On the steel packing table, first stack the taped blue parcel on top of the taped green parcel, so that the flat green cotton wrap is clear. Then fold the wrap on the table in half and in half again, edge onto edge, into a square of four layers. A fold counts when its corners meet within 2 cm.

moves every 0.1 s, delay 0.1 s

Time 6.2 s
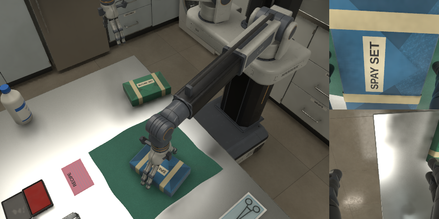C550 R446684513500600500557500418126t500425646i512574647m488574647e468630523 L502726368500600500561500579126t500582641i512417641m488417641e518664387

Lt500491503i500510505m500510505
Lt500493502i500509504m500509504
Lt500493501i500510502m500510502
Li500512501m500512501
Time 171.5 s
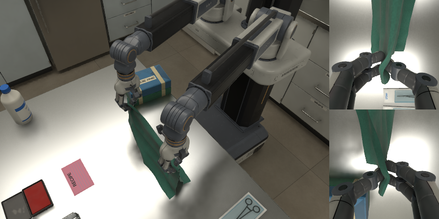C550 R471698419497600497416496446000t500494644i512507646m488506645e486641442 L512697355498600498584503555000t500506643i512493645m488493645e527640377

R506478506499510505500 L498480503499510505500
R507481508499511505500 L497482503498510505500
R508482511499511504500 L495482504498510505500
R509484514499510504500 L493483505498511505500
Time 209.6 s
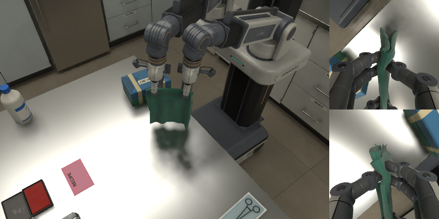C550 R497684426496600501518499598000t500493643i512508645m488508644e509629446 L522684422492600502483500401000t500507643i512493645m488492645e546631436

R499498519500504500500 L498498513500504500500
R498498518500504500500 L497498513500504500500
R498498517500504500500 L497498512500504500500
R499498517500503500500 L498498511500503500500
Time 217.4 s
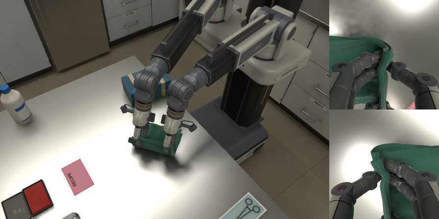C550 R480720393486593467527536589000t500493644i512507645m488508645e500662435 L506720385482593467474464411000t500507643i512493645m488492645e536663422

R498508497497500501500 L498507495496500501500
R499507498497500501500 L499506496497500501500
L500503498
hold
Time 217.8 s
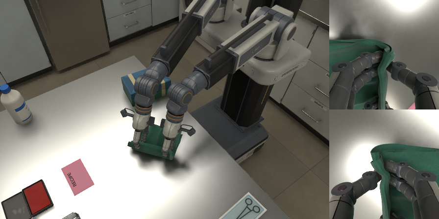C550 R480724391485592463527540588000t500493644i512507645m488508645e500666436 L505724383481591464475460412000t500507643i512493645m488492645e535666422

hold
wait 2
L500498500503500499500
R500498500 L500497499507500498500
L500496498510500497500
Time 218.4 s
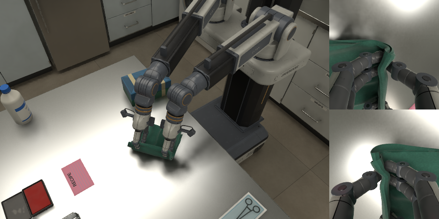C550 R480724391485591463527540588000t500493644i512507645m488508645e500667436 L504724383481592466474462411000t500507643i512493645m488492645e535667422

L499496498511501497500
L499496498512501496500
R500497501 L499496497513501496500
L499496497514501496500
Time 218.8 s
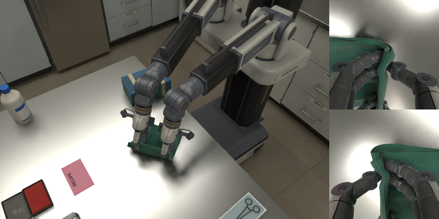C550 R480724391485591463527540588000t500493644i512507645m488508645e500666436 L504723382486597481472478407000t500507643i512493645m488492645e532664413

L499496497514500495500
R501498500 L499496497514500495500
R500497500 L499496497514501495500
L499497497514501496500
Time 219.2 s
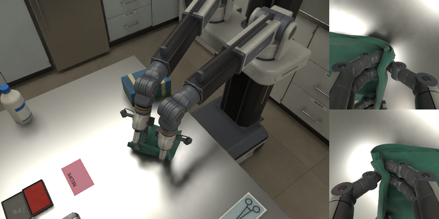C550 R480723391485591463527540588000t500493644i512507645m488507645e500666436 L504722381492600501471498404000t500507643i512493645m488492645e527661401

R500497501 L499497497514500496500
R501497501 L500497497513500496500
L500497498512501496500
R501497500 L500498499510501497500
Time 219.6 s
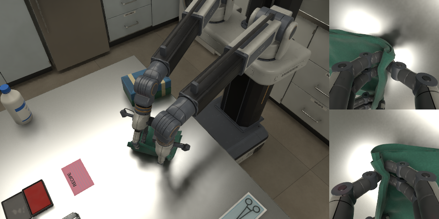C550 R480723390485591463527540588000t500493644i512507645m488507645e500666435 L503722380498598519471518406000t500507643i512493645m488492645e522661388

R500497500 L500498499509500497500
hold
L500498500502500499500
hold
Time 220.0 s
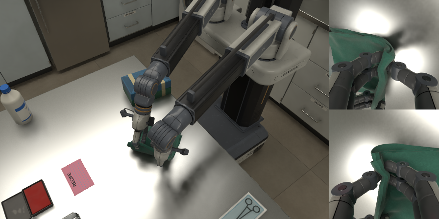C550 R480722390485592463527540588000t500493644i512507645m488507645e500665435 L503721379501596529471528409000t500507643i512493645m488492645e519663381

hold
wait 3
R501495504501500500500 L501495504
R502492507 L502492507
R502489510502500500500 L503489510
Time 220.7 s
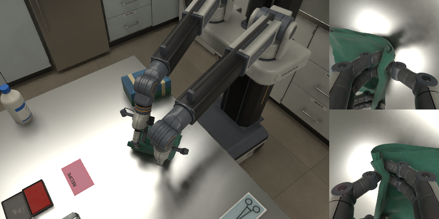C550 R480721391485592463527539588000t500493644i512507645m488507645e500665435 L503721380501596529471529409000t500507643i512493645m488492645e519662381

R502488511 L503488511
R503486511502500499500 L504486512
R504485512503500499500 L505485513
R504483513503500499500 L506483515
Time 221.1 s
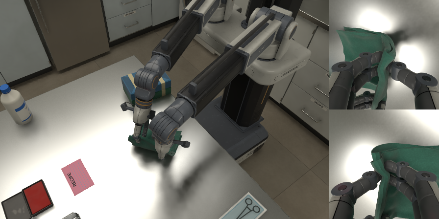C550 R481717395485593466527537589000t500493644i512507645m488508645e501661438 L504716384501596529471528409000t500507643i512493645m488492645e520659385

R503482514503500499500 L505483517
R503481515503500499500 L505482518
R503480516503500499500 L504481517
R505479516503500499500 L505480517
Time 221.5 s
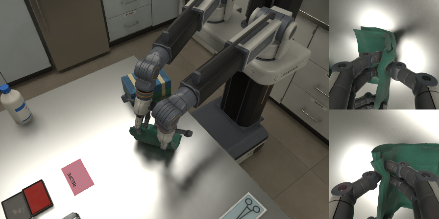C550 R482710400487594470527533590000t500493644i512507645m488508645e501655440 L506710390501596529471528409000t500507643i512493645m488492645e522653391

R507479515503500499500 L506480518501500500500
R508480515503500499500 L507480518
R507480515503500499500 L507480517
R505482515503500499500 L507481516
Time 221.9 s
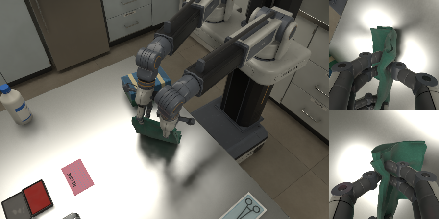C550 R485703406488596474528529592000t500493644i512507645m488508645e503647444 L508702397501595530471529409000t500507643i512493645m488492645e525647397

R504483515503500499500 L506482516
R504484514503500499500 L505483515
R504482513503500499500 L504483513
R504483511 L504484511
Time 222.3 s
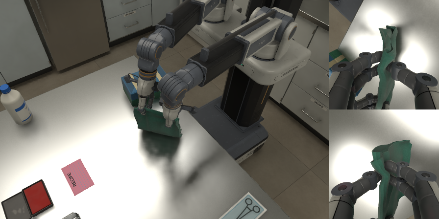C550 R486696412489597477528525593000t500493644i512507645m488508645e504641447 L510695403501595530471529409000t500507643i512493645m488492645e527642402

R503485510502500500500 L504486510
R502487509502500500500 L503487509
R501490507502500499500 L502488508
R501494505 L502492506
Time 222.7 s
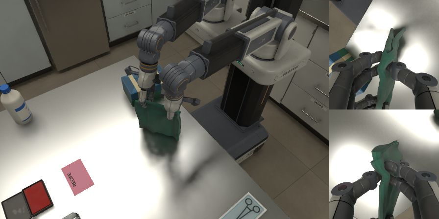C550 R487691415490597480528522593000t500493644i512507645m488508645e505636449 L511690406501595530471529409000t500507643i512493645m488492645e528637406

hold
hold
hold
hold
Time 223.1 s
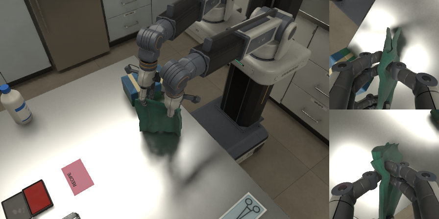C550 R487690416490598481528521594000t500493644i512507645m488508645e504635449 L512689407501595530471529409000t500507643i512493645m488492645e529636407

hold
hold
hold
hold
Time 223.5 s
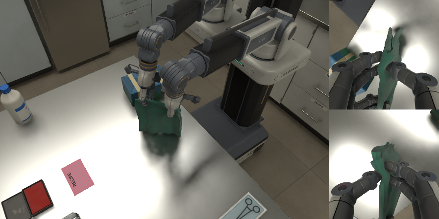C550 R487690416490598481528521594000t500493644i512507645m488508645e504635449 L512689407501595530471529409000t500507643i512493645m488492645e529636407

hold
hold
hold
hold
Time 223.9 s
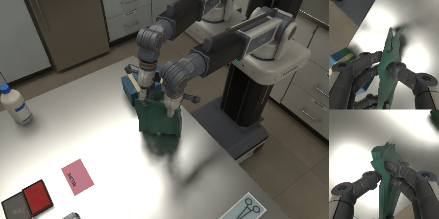C550 R487690416490598481528521594000t500493644i512507645m488508645e504635449 L512689407501595530471529409000t500507643i512493645m488492645e529636407

hold
hold
hold
hold
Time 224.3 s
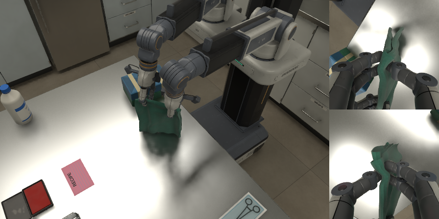C550 R487690416490598481528521594000t500493644i512507645m488508645e504635449 L512689407501595530471529409000t500507643i512493645m488492645e529636407

hold
hold
hold
hold
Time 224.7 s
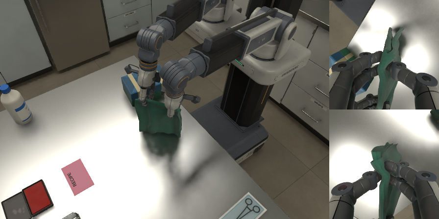C550 R487690416490598481528521594000t500493644i512507645m488508645e504635449 L512689407501595530471529409000t500507643i512493645m488492645e529636407

hold
hold
hold
hold
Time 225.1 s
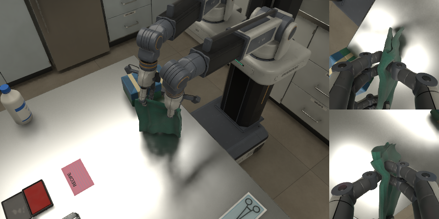C550 R487690416490598481528521594000t500493644i512507645m488508645e504635449 L512689407501595530471529409000t500507643i512493645m488492645e529636407

hold
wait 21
R500497501 L500497501
R500493501e501494499 L500493501e500494500
R500486501e501488499 L501486501e500488500
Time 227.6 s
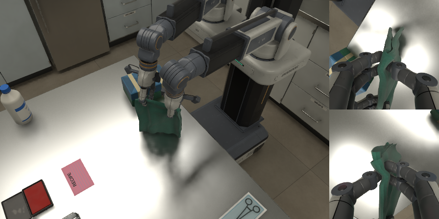C550 R487690416490598481528521594000t500493644i512507645m488508645e504635449 L512689407501595530471529409000t500507643i512493645m488492645e529636407

R501483501e501484499 L501483501e501484500
R501487501 L501486501
hold
hold
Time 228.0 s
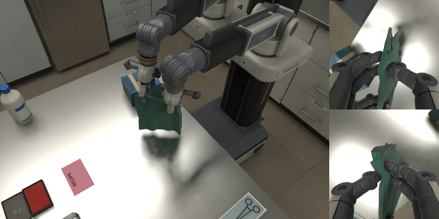C550 R487684416490598481528521594000t500493644i512507645m488508645e504630449 L511684407501595530471529409000t500507643i512493645m488492645e528630407

hold
hold
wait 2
R501497504501500500500 L502499503
R502497506 L503499506499500501500
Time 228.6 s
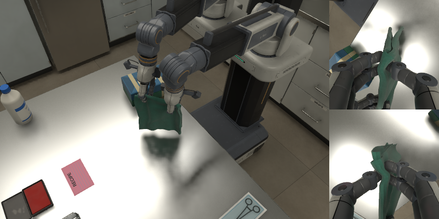C550 R487684416490598481528521594000t500493644i512507645m488508645e504630449 L511684407501595530471529409000t500507643i512493645m488492645e528630407

R503498510501500500500 L504500510
R504499513502500500500 L505500513
R505500516 L505500516499500500500
R506500518502500500500 L506499519498500500500
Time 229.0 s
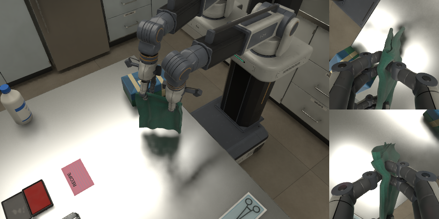C550 R488684419491598483528519594000t500493644i512507645m488508645e505629451 L513684410500596529471528409000t500507643i512493645m488492645e530631410

R506500520502500499500 L507500521
R506500520502501499500 L508500522498500501500
R506500520502501499500 L509501522
R507499521503500500500 L509500522
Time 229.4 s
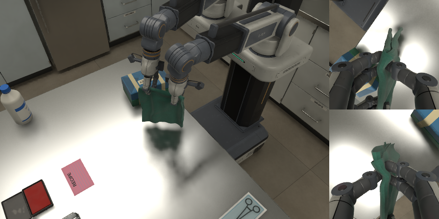C550 R490685426491599485529516594000t500493644i512507645m488508645e507630457 L515685418500596527471526408000t500507643i512493645m488492645e533631419

R507499521 L508500520499500500500
R507499520502500499500 L506499518498500500500
R506499518502500499500 L506499516
R505499515502500499500 L505499515499500501500
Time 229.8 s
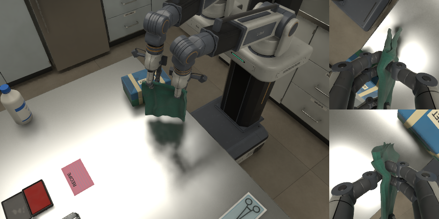C550 R493685435492599488529514595000t500493644i512507645m488508645e510630463 L518685426499597525470524407000t500507643i512493645m488492645e537632427

R504499511502500500500 L505500511
R502499507 L503500508499500500500
R502499504501500500500 L502499504
hold
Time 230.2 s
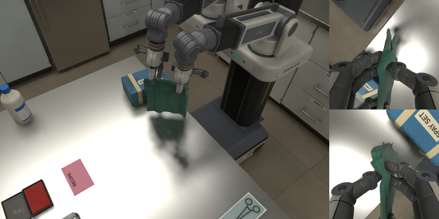C550 R495685439492599491529511595000t500493644i512507645m488508645e511630466 L519686431499597524470522407000t500507643i512493645m488492645e539632432

hold
R500499500
R499503500 L500503500
R499508499 L500507499501500500500
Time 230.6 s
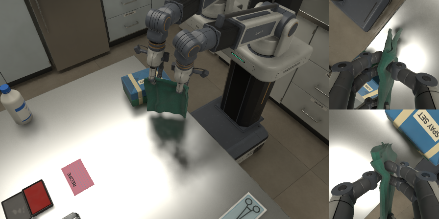C550 R495685439493599491529511595000t500493644i512507645m488508645e511630466 L519686431499597523470522407000t500507643i512493645m488492645e539632432

R499510498 L500509497
R499510495499500500500 L499509495501500500500
R498509492 L498508492501500500500
R498508490 L497507490501500500500
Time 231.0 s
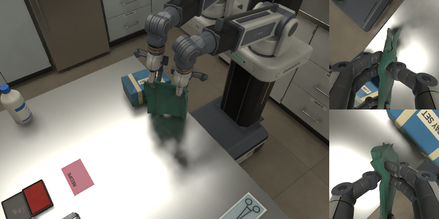C550 R494689438493599491529511595000t500493644i512507645m488508645e510633465 L519689429499597525470523407000t500507643i512493645m488492645e539635431

R497505488499500501500 L496505488501500500500
R496503486 L496504487501500499500
R496502485 L496503486501500499500
R496503485499500500500 L496502485501500500500
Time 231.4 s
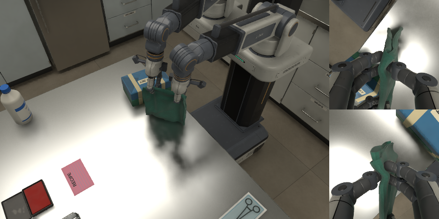C550 R493692433492599490529512595000t500493644i512507645m488508645e509636461 L517692425500596526470525408000t500507643i512493645m488492645e536638425

R496503486 L496502485501500500500
R496502487 L496502486501500500500
R496502488499500500500 L496502487501500500500
R496502490 L497502488501500500500
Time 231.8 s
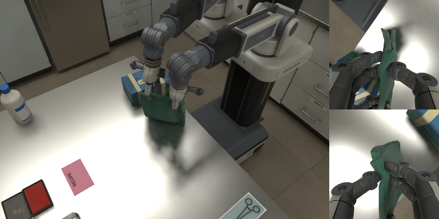C550 R491694427492599489529513595000t500493644i512507645m488508645e507637455 L515694418500596528471527408000t500507643i512493645m488492645e534639418

R496502492499500501500 L498502490501500500500
R497502493 L498502491
R499501495
L500499499500500500500
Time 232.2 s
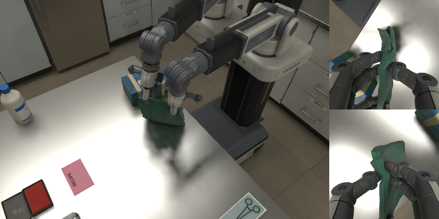C550 R489695423492599488529514595000t500493644i512507645m488508645e506638451 L514695414500595530470528409000t500507643i512493645m488492645e532640413

R500498501
hold
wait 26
R500499499499500500500 L500500498500500499500
R499500496 L499500495501500499500
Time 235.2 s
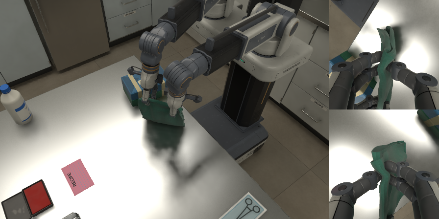C550 R489695422491599488529514595000t500493644i512507645m488508645e506638451 L514695413500595530470529409000t500507643i512493645m488492645e532640413

R498500494499500500500 L498501492
R497500492499500500500 L498501492502500500500
R498500491498501500500 L498501492502500499500
R498500491 L498501492
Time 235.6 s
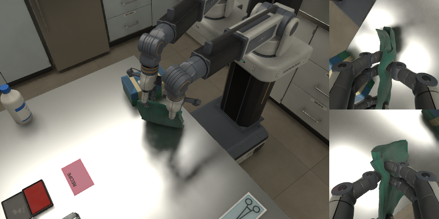C550 R488696419492599487528515595000t500493644i512507645m488508645e505639449 L513696410501595531471530409000t500507643i512493645m488492645e530641409

R498500492 L497502492501500499500
R497500493499500500500 L497501492501500500500
R498500494498500500500 L498500493502500500500
R499500495 L499500494
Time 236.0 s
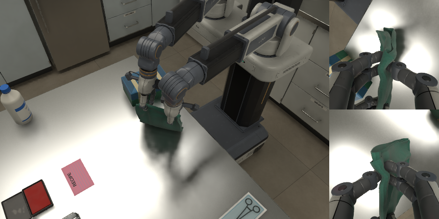C550 R487697415492599485529516594000t500493644i512507645m488508645e504639446 L511697407503594534471533410000t500507643i512493645m488492645e528642404

R500499497
L500499499
hold
hold
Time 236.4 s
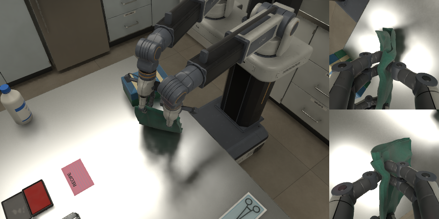C550 R487697414492598484529518594000t500493644i512507645m488508645e503640445 L511698405502594535471534411000t500507643i512493645m488492645e527643402

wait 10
R499502499 L500500498
R499506496499500501500 L499503495
R498509494 L498505491
R498509492498500501500 L498507490
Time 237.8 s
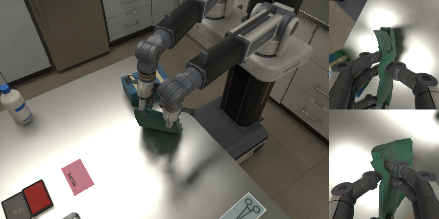C550 R486699412491598484529518594000t500493644i512507645m488508645e503641444 L510699403502594535471534411000t500507643i512493645m488492645e527643401

R498509491498500501500 L497509489500500499500
R498510490498500501500 L497510489
R498511490498500501500 L497510488501500500500
R498511490498499501500 L497511489
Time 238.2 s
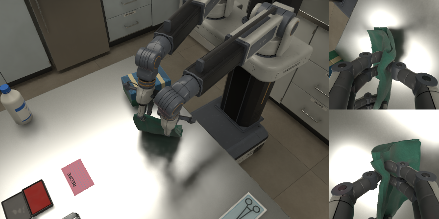C550 R485703408490598481529521593000t500493644i512507645m488508645e503645442 L509703398503594535471535411000t500507643i512493645m488492645e525647396

R498511491498499501500 L497511490
R497511491497500501500 L497510490
R497511491 L497510490
R497510492498500501500 L498510491
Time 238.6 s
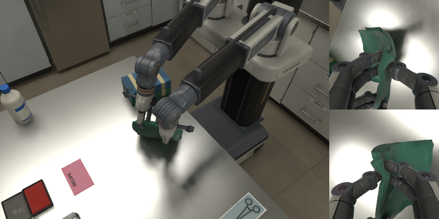C550 R484709404489597478528524593000t500493644i512507645m488508645e502650439 L508708393503593536471535411000t500507643i512493645m488492645e523651391

R498509493 L498510493
R499507495498500501500 L499508494
R500504498 L500504497
R501500500499500500500 L500500500500500500500
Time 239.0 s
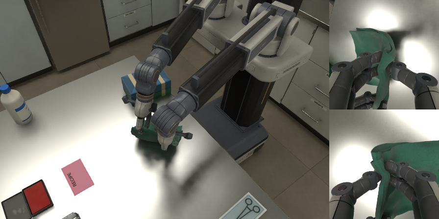C550 R483713401488596477528526592000t500493644i512507645m488508645e501654437 L507712390503593536471535411000t500507643i512493645m488492645e522655388

hold
R500498501
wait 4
R500500500 L500501499
R499503498 L500504498
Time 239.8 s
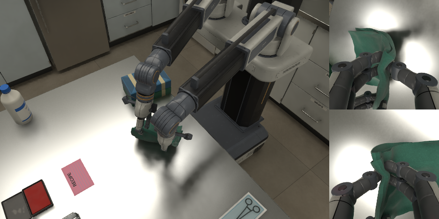C550 R483713400488596476528526592000t500493644i512507645m488507645e501654437 L507712390503593536471536411000t500507643i512493645m488492645e522655387

R498505496499500500500 L499507497
R498506496498500500500 L499507496
R498507496 L500508496
R498508495498500501500 L500508496499500500500
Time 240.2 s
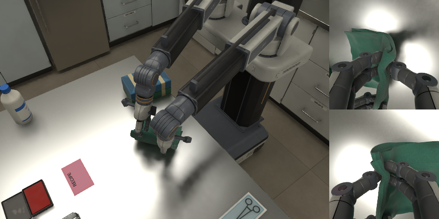C550 R482715399488596475528527592000t500493644i512507645m488508645e501656436 L506715389503593536471536411000t500507643i512493645m488492645e521658386

R498508495 L500509496
R498508495498500501500 L500510496
R498507495 L500511497499500501500
R498508495498500500500 L500510498
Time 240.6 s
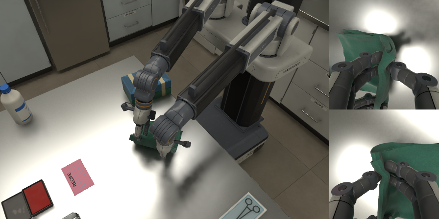C550 R481719396487596473528529592000t500493644i512507645m488508645e500660435 L506720387503593536471535411000t500507643i512493645m488492645e520661384

R499508496 L499509498
R499508497498500500500 L499508498
R499507498 L499508498
R499506499499500501500 L500506499
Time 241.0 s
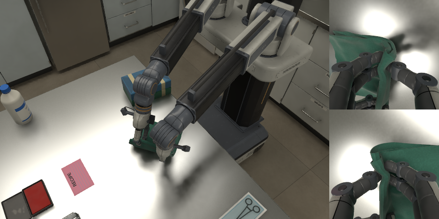C550 R481723394488595471528531591000t500493644i512507645m488508645e500663434 L505724385503594535471534411000t500507643i512493645m488492645e520665383

R500503499 L500503500
L501500500
hold
hold
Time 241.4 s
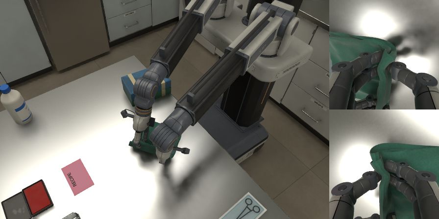C550 R481725393487595470527532591000t500493644i512507645m488508645e500665433 L505726385503594535471534411000t500507643i512493645m488492645e520667383

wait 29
R500498501t500507497i500494498m500494498
R499497500t500501499i500499499m500499499
R499495500t500489501i500510501m500510501
R500493500t500492501i500507501m500506501
R500492500t500484502i500515502m500515502
